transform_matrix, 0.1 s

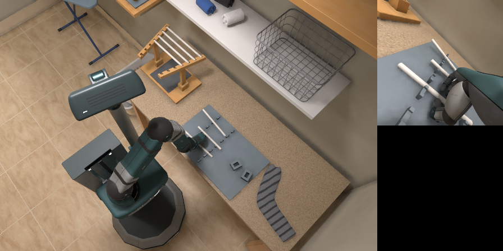R 52 467 11, 0 0 -100, 1 100 0, 11, tips 17 28 107, 17 66 108, 6 43 74. Base. Camera 466 78 1531, -32 25 -91, 66 75 -3
matrix: -1.000 0.009 0.004 0.052 0.009 1.000 0.000 0.467 -0.004 0.000 -1.000 0.011; gripper: 0.011; thumb: 0.017 0.028 0.107; index: 0.017 0.066 0.108; middle: 0.006 0.043 0.074
base: 0.000 0.000 0.000

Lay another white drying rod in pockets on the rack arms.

matrix: -1.000 0.009 0.002 0.052 0.009 1.000 0.000 0.466 -0.002 0.000 -1.000 0.006; middle: 0.006 0.043 0.075
